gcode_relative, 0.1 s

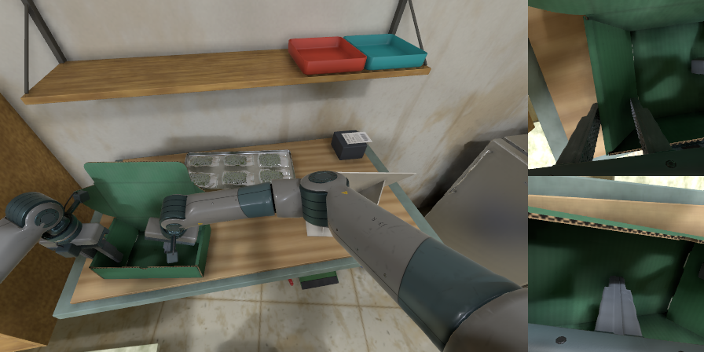R 480 302 848, 11 38 -92, -5 93 38, 0. L 436 453 883, 8 -7 -99, 2 -100 7, 44. Base. Head 0 46. Camera 133 2 1540, 69 0 -72, 0 -100 0

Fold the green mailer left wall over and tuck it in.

T1 G91 G1 X0.0 Y0.0 Z0.0 A0.0 B0.0 C0.0 S0.3
T2 G91 G1 X0.0 Y0.1 Z-3.4 A0.4 B0.3 C0.0 S38.1
